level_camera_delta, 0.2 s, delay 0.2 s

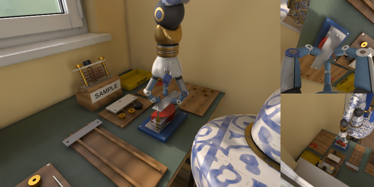R 70 274 436, 0 100 0, -78 0 62, 39, tips 0 -28 132, 23 15 132, -23 15 132. Base. Camera 365, -2 49 87, 100 5 0

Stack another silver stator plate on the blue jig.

R499519500500500500497t500502499i499499499m501499499 B500500500
